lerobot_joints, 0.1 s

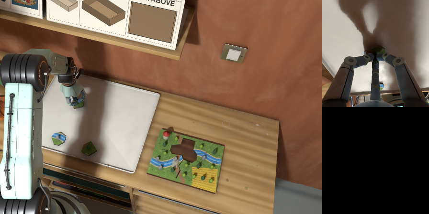R joints -15 46 94 -2 36 144, 519 144 53, 0 0 -100, -60 -80 0, 9, tips 0 -13 146, 10 6 146, -11 6 147. Torso joints 321. Base. Camera -83 -381 1200, 51 10 -85, 27 -96 4
{"j1.pos": -15.3, "j2.pos": 46.1, "j3.pos": 94.2, "j4.pos": -1.9, "j5.pos": 35.9, "j6.pos": 143.6, "grip.pos": 6, "thumb_x.pos": 0.0, "thumb_y.pos": -12.5, "thumb_z.pos": 146.1, "index_x.pos": 10.4, "index_y.pos": 5.8, "index_z.pos": 146.0, "middle_x.pos": -10.6, "middle_y.pos": 6.4, "middle_z.pos": 146.6, "t1.pos": 321.4, "forward.pos": 0.0, "left.pos": 0.0, "turn_left.pos": 0.0}

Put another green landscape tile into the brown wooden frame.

{"j1.pos": -15.1, "j2.pos": 43.3, "j3.pos": 94.4, "j4.pos": -1.6, "j5.pos": 39.0, "j6.pos": 134.4, "grip.pos": 0, "thumb_x.pos": 0.0, "thumb_y.pos": 2.9, "thumb_z.pos": 138.0, "index_x.pos": -6.4, "index_y.pos": -4.0, "index_z.pos": 134.3, "middle_x.pos": 8.8, "middle_y.pos": -5.4, "middle_z.pos": 133.2, "t1.pos": 321.5, "forward.pos": -0.1, "left.pos": 0.0, "turn_left.pos": 0.0}
